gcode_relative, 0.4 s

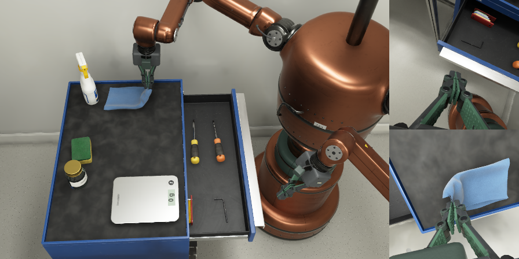R 490 -534 185, 3 -3 -100, 69 -73 4, 2. L 514 115 163, 35 -25 -90, -57 -82 0, 0. Camera 1183 295 1369, -45 -38 -81, -67 74 2

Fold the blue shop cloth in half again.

T1 G91 G1 X36.4 Y-38.8 Z14.2 A-1.5 B-1.3 C0.0 S4.4
